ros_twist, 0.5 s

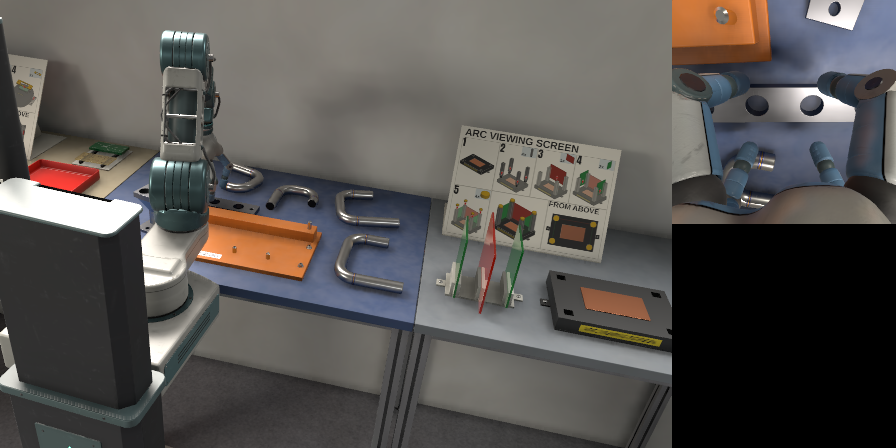R 573 138 915, 0 0 -100, 69 72 0, 97, tips 0 -58 157, 57 0 158, 0 58 157, -58 0 157. Base. Camera -794 -527 1695, 85 18 -50, 25 -96 9

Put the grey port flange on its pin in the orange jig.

twist: {linear: {x: 0.003, y: 0.002, z: -0.066}, angular: {x: 0.00, y: 0.00, z: 0.00}}
gripper: {position: 0.091}
thumb: {thumb_x: 0.000, thumb_y: 0.006, thumb_z: 0.002}
index: {index_x: -0.005, index_y: 0.000, index_z: 0.000}
middle: {middle_x: 0.000, middle_y: -0.004, middle_z: 0.000}
ring: {ring_x: 0.004, ring_y: 0.000, ring_z: 0.000}
cmd_vel: {linear: {x: 0.000, y: 0.000}, angular: {z: 0.000}}
